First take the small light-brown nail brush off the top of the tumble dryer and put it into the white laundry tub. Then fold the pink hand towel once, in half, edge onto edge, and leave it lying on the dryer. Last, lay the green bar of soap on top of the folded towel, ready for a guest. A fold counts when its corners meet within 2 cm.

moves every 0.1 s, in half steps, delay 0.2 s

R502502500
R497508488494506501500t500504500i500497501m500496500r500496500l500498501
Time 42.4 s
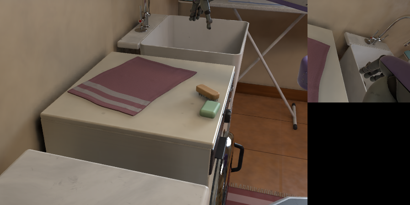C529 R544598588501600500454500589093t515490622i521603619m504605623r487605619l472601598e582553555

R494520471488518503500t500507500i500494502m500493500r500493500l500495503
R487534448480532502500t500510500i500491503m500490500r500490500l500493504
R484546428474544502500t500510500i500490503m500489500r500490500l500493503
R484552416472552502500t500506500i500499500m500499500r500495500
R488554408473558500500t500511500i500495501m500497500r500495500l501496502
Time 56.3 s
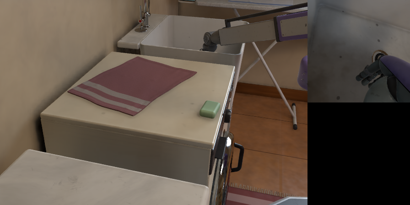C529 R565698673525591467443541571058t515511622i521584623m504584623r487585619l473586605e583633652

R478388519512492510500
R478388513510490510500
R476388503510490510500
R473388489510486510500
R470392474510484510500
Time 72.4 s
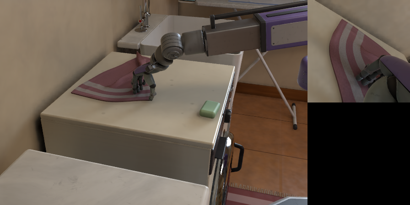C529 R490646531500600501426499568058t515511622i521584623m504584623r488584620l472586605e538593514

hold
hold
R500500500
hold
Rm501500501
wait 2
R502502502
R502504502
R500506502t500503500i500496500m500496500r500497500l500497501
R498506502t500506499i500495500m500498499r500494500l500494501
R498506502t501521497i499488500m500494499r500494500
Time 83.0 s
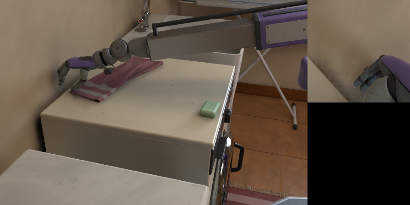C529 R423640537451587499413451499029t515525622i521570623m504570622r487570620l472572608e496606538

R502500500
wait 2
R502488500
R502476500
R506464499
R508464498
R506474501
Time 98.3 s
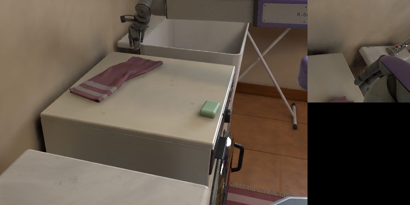C529 R478636621497600499471500596036t515522622i521573623m504573623r487573619l473576608e514584585

R502534498
R502524498
hold
hold
hold
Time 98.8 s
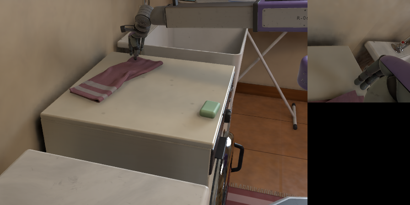C529 R478645620497600499471500596036t515522622i521573623m504573623r487573619l473576608e514592584

Rt500505500i500496500m500496500r500497500l500496500
Rt500506500i500494500m500494500r500495500l500495500
Rt500502500i500498500m500499500r500495500l500495500
Rt501510497i500495499m500497499r500493500l500494500
Rt500502500i500498500m500498500r500499500l500497500
Rt500504500i500496500m500495500r500498500l500495500
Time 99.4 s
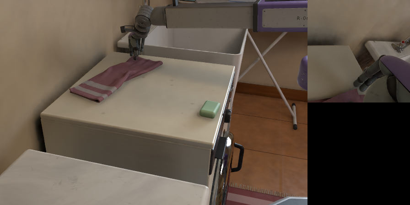C529 R478645620497600499471500596028t515526622i521569623m504570623r487568619l473570608e514592584

Rt500502501i500497500m500496500r500496500l500496500
Rt500504500i500495499m500495500
Rt500504500i500496499m500495500r500495500l500496500
Rt500505500i500497500m500495500r500495500l500496500
Ri500500501m500495500r500495500l500496500
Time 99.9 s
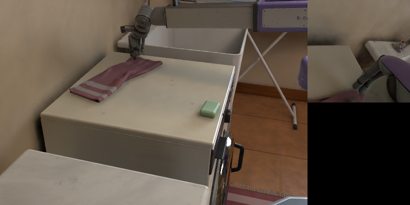C529 R478645620497600499471500596015t515532622i521562622m504563623r487562619l472564608e514592584

Rt500505500i500499500m500495500r500495500l500496500
Rt500505500i500497500m500495500r500495500l500496500
Rt500506500m500495500r500495500l500495499
Rt500506500m500495500r500495500l500495499
Rt500506499i500497499m500495500r500495500
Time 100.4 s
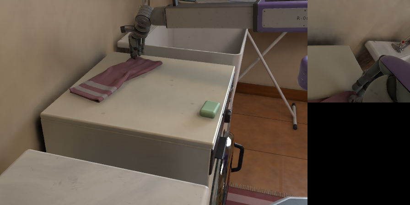C529 R478645620497600499471500596004t515538623i521559622m504555623r487554619l472557608e514592584

Rt500507499i500496499m500495500r500496500l501500500
Rt500507499l501500500
R502502500t500507499i500502501l500497499
Rt500503499i500501500m500497499l499500500
Ri500497499l500499500
Rt500502498i500498499l500498500
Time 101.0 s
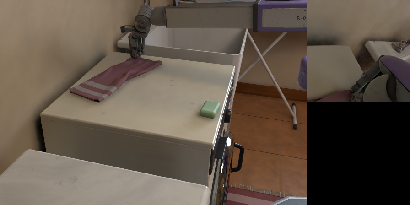C529 R478645620497600499471500596000t515542624i521558622m504550624r487548619l473552606e514592584

Ri500502501
hold
Rt500502499
Ri500499500
Ri500496499
Ri500496499
Ri500496499
hold
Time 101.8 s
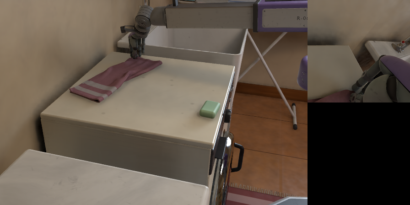C529 R478645620497600499471500596000t515541623i521557622m504549624r487548619l472550606e514593584

Rt500500499i500499500m500507500r500507501l500505501
Rt500496499i500503501m501509498r500510501l500508502
Rt499492499i500507502m501515500r500510500l500512502
Rt499491499m500509499r500507500l500507501
Rt500492500i500503501m500503500r500505499l501505500
Rt500494500l500504500
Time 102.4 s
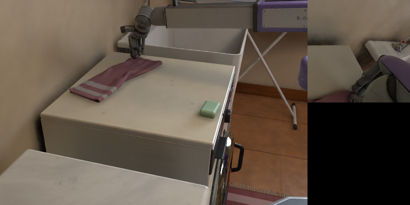C529 R478645620497600499471500596009t515537621i521560622m505561623r487558620l472560608e514593584

Rt500494500i500502500m500501500r500503499l500505500
R504498499t500491500i500505500m500505500r500506500l500507500
Rt500494500i500503500m500503500r500503500l500503500
R502496500t500493500i500505500m500505500r500505500l500504500
R502494500t500492500i500507500m500506500r500507500l500506500
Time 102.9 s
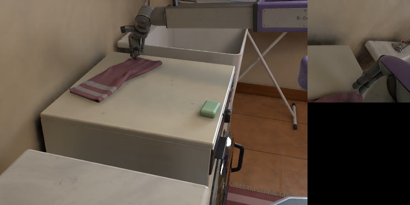C529 R478645620497600499471500596023t515526621i521565623m504565623r487565619l473568608e514593584

R502492500t500495501i500507500m500507500r500507500l500506500
R502486500500502500500t500500501i500505500l500505500
R504466499498504500500
R505450497498510500500
R513458493498528498500
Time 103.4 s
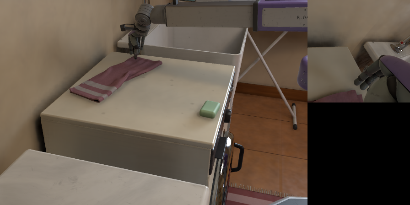C529 R478642620497600499471500596037t515520622i521573623m504573623r487573619l472575608e514591584

R516480488498546498500
R518492488500550498500
R516494490502546500500
R515496493502536500500
R509498494502526500500
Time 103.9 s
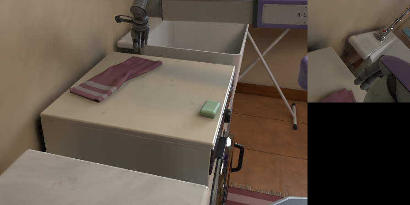C529 R481635618497600499500501600036t515522622i521573623m504573623r487573619l472575608e510584581

R505498497502514500500
hold
hold
hold
R502510500501512506500t500498500i500502500m500502500r500502500l500502500
R504522499503524514500
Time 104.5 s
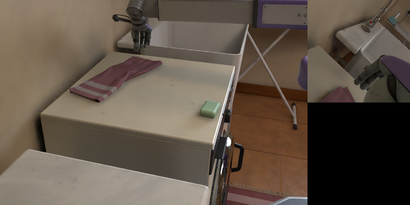C529 R482635618496600501516500599036t515522622i521573623m504573623r487573619l472575608e506584579

R504534499503528516500
R502538500503524514500
R502536500502516508500
R502528500
R502516500
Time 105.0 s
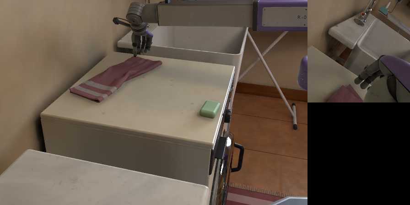C529 R482641618488599504532500595040t515520622i521575623m504575623r487575619l472577607e506589579

hold
hold
hold
R502502500505500497500
R502502498511500496500t500502500i500498500m500498500r500498500l500498500
Rt500505500i500495500m500495500r500495500l500495500
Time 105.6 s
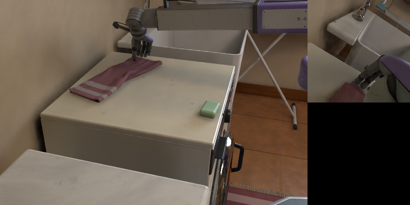C529 R482644618487599505535500594040t515520622i521575623m504575623r487575619l472577607e505593579

R503500497t501509499m500498500r500495500l500495500
R502500498t500501500i500499500r500499500l500496500
R502500498t500502500i500498500m500497500r500498500l500494500
R502500498t500504500i500494500m500493500r500495500l500493500
R502498498t500503500i500495500m500495500l500494500
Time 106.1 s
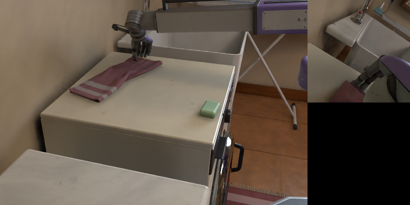C529 R482645617489599509535495593031t515525622i521571623m504572623r487571619l472572607e505594576

Rt500504500i500494500m500495500r500495500l500495500
R502500498t500504500i500494499m500495500r500495500
R502500498t500504500m500495500r500495500l500497500
R502500498t500504500i500496499m500495500r500495500l500497500
Rt500505500i500499500m500495500r500495500
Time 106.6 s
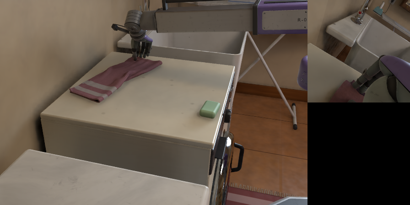C529 R482644617489599509535495593020t515529622i521563623m504564623r487564619l472563607e504594576

Rt500505500m500495500r500495500l500497500
Rt500505500m500495500r500495500
Rt500505500i500499500m500495500r500495500l500498500
Rt500505500i500498500m500495500r500495500l500498500
Rt499505500i500496499m500494500r500495500l500498500
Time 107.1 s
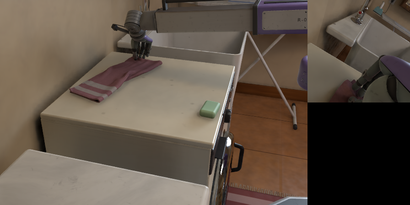C529 R481644617489599509535495593008t515535622i521560622m504557623r487556619l472559607e504594576

Rt499506500i500496499m500494500r500495500l500497500
Rt500507499i500496499l501497499
Rt500508499i500498500l501495499
Rt500504498i500498499l500496499
Ri500496499m500495498l500501500
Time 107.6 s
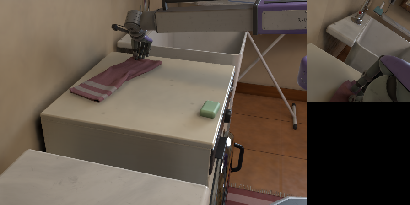C529 R481644617489599509535495593001t515538624i521556621m504552625r487549620l472555607e504594576

Ri500497499l500499500
Ri500504501l500498500
Rt500504499i500502501l500501500
Ri500498499l500499500
Ri500495499l500498500
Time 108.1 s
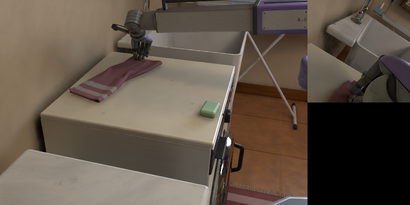C529 R481644617489599509535495593000t515538623i521554621m504551625r487548620l472551607e504594576

Ri500497499
R504498499
R506490501i500496499
R509486504t501513495m501494497
R513488505t503527488i499489496m501490495
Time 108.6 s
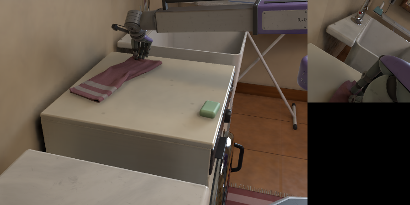C529 R482644617489599509535495593000t515538623i521553620m504551625r487548620l472550606e504594576

R518496506t505538477i498484492m502486492
R518502506t505539476i498483492m502485492
R516506507i498483491m503486492
hold
hold
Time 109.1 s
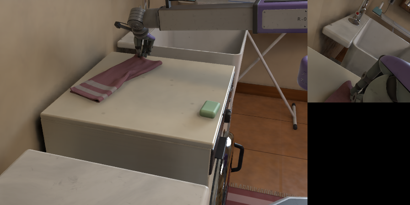C529 R485642618489599509535495594000t515543622i521549619m503550624r487548620l472550606e507592577

hold
R502500502
R505498503t504529484i499487494m502489494r500501500l500501500
R505498505t501511494i500498499m501499497r500506501l500505501
R505496505t499501500i500502501m499500498r500505500
R503498505t497496500i500504501m498504499r501505499l500506501
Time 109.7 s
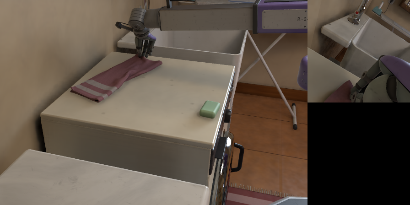C529 R485643619489599509535495593000t517543622i521551620m506552625r487549620l472550606e508593577

R503498505m499502498r500503499
R503498505t498494499i500505501m500505498r500505500l500505501
R505494505t499492499i500506501m500507499r500508500l500507500
R505486503t500491500i500509502m500509501r500508500l501507500
R504476501t500491500i500510501m500510501r500511500l500510500
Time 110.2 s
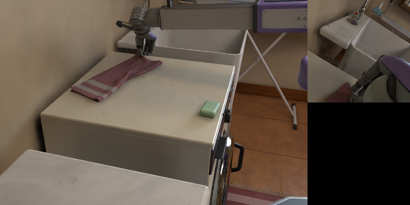C529 R486642620489599509535495593005t515538622i521557622m504557622r487557619l472558608e508592579

R505460497t500490500i500511500m500510500r500510500l500509500
R509448494t500489500i500512500m500510500r500511500l500513499
R512448491i500509500m500508500r500508500l500508499
R516460490i500504499r500505500l500506499
R513478493
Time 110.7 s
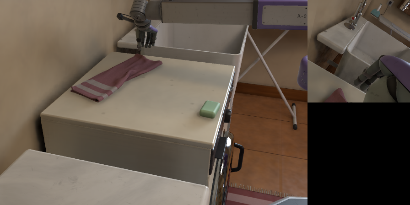C529 R487633620489599509535495593036t515522622i521574624m504573623r487573619l473574608e510586579

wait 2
Rl500499500
R502500500
R503500485t500496500i500504500m500503500r500504500l500504500
R504500462t500493500i500507500m500507500r500507500l500508499
R508502433498500500500t500490500i500510500m500509500r500510500l500510498
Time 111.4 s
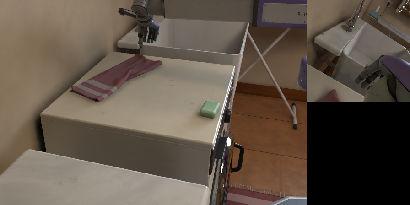C529 R489629619489599509535495593041t515519622i521576623m504576623r487576619l472577607e511581577

R513504409496502501500t500489500i500509500m500510500r500510500l500509497
R518504392494502499500t500489500i500510499m500511500r500511500l500508497
R521502387494502499500t500489500i500511498m500511500r500509500l500508497
R525502386494502499500t501489500i500511498m501511500r500510500l500508497
R526504386494502499500t500489500i500510498m501511500r500511500l500508496
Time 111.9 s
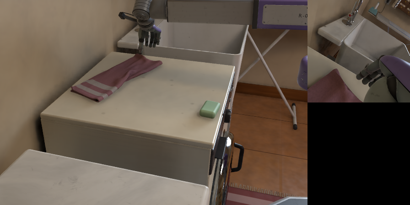C529 R490630602488599508536497593068t514506622i521589623m503589623r487590619l472590604e514581563

R531504387493502497500t500491500i500507498m500509500r500510500l499507497
R535502388
R541502389495502497500
R544502390495502497500
R549502393495502497500
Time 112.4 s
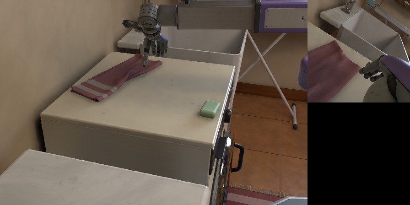C529 R497630574489599504537500593093t515491622i521603619m504605623r487606620l472601599e520580540

R551502395495502497500
R557502396495502497500
R560500399495502495500
R565500402495502495500
R568500406497502495500
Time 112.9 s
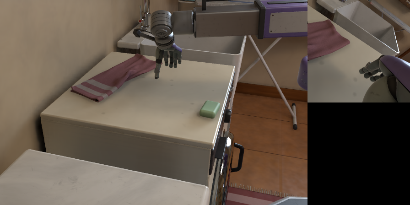C529 R509631547491600501539502592093t515490622i521603619m504605623r487606619l471602598e531580518

R572498407497502495500
R575498410499502494500
R576498416499502494500
R578498424499502494500
R572498433499502494500
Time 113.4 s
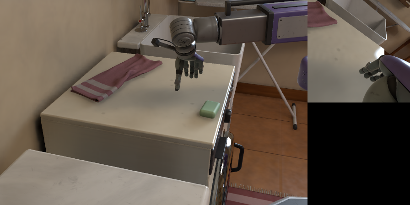C529 R526630523495600500540502591093t515490622i521603619m504605623r487606619l471602598e546579499

R562498448499502494500
R551498460
R541498471499500496500
R526500480
R512500491
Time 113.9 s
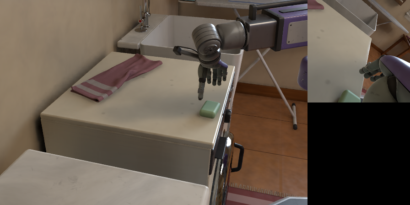C529 R542629508498600500542500591093t515490622i521603619m504605623r487606619l471602598e560578487

hold
hold
hold
hold
hold
R501504504
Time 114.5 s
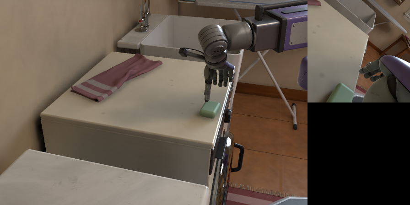C529 R546629505500600500542500591093t515490622i521603619m504605623r487606619l471602598e562578485

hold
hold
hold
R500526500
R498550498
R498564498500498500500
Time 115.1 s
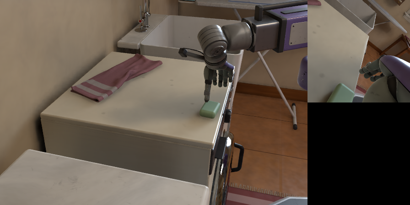C529 R546629505500600500542500591093t515490622i521603619m504605623r487606619l471602598e562578485

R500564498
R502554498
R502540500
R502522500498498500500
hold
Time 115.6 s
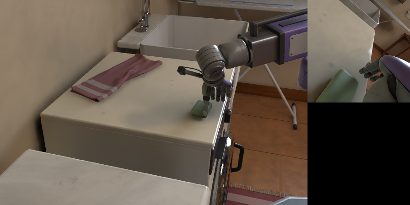C529 R545643505500600500541500591093t515490622i521603619m504605623r487606619l471602598e561589484

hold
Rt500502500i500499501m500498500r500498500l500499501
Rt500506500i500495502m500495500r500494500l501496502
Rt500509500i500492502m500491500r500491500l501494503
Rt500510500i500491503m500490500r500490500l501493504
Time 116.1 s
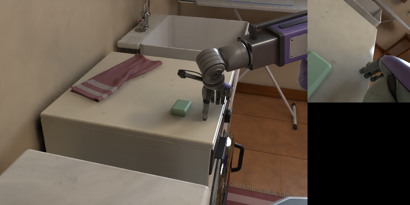C529 R545645505500600500540500592093t515491622i521602619m504604623r487604620l471601599e562591484

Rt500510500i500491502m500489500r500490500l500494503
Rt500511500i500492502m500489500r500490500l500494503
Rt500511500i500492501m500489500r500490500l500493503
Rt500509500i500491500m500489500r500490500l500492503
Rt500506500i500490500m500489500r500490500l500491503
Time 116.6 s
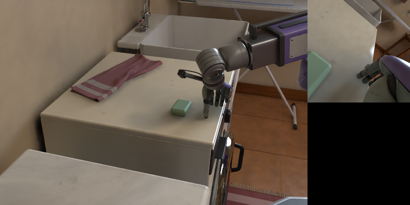C529 R545645505500600500540500592066t515507622i521588623m504588623r487588620l472591604e562591484

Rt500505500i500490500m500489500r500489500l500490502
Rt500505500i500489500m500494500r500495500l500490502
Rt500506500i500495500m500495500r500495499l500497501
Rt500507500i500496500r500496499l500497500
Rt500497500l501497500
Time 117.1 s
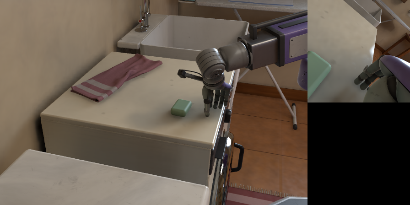C529 R545645505500600500540500592040t515518622i521572623m504573623r487575620l472576607e562591484

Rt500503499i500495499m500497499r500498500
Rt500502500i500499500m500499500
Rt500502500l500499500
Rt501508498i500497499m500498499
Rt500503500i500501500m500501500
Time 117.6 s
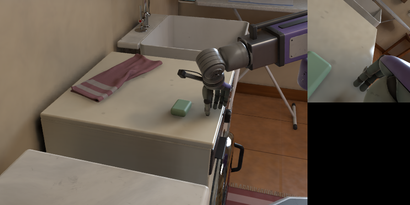C529 R545645505500600500540500592032t515522622i521569623m504569623r487571619l473573608e562591484

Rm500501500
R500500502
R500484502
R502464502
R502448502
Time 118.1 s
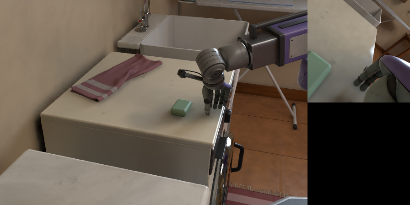C529 R545645505500600500540500592030t515525622i521570623m504570623r487571619l473572607e562591484

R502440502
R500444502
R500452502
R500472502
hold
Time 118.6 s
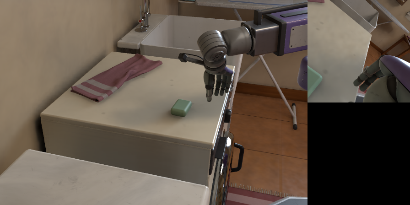C529 R545632505500600499540501592030t515525622i521570623m504570623r487571619l473572607e562581484

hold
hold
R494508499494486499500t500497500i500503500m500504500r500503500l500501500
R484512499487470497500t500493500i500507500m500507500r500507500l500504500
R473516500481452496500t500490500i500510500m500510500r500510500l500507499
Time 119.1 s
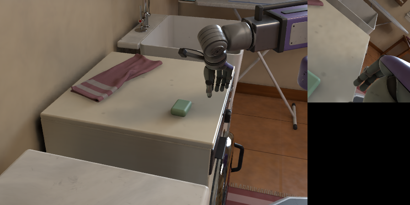C529 R545629505500600499539501592030t515525622i521570623m504570623r487571619l473572607e562578485

R469518499479440496500t500489500i500511500m500510500r500511500l500511498
R467518497479432496500t500489500i500511500m500511500r500511500l500511497
R465514497481428498500t500489500i500511499m500511500r500511500l500512497
R463510498486426501500t500489500i500510499m500511500r500510500l499510496
R465506501491426504500t500492500i500507499m500508500r500508500
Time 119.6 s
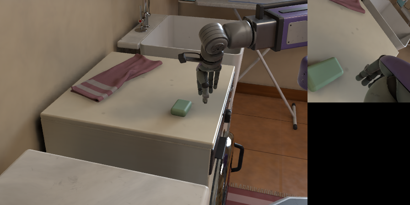C529 R538633503508598485494516599060t515510622i521586623m504585623r487586619l473586605e564578489

R466502503495424507500t500495500
R466498503498424509500
R466494505504424511500
R467492507509428512500l500501500
R469502509510434516500
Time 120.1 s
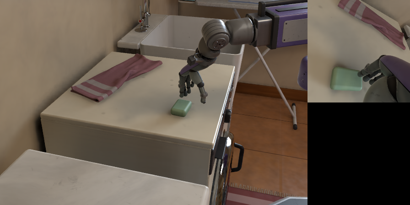C529 R529634503516598487436520574079t515500622i521594622m504595623r487596619l472594602e567578495

R472518510510444516500
R483538508505464513500
R495554505500484508500
R501554504495496505500
R502542502495500503500
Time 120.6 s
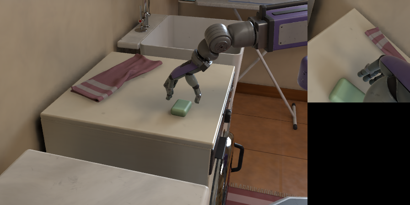C529 R522638505508600500408507538080t515500622i521595622m504595623r487596619l472595602e570582501

R502522502
hold
R502502502
hold
hold
Rt500503500i500497501m500497500r500496500l501497501
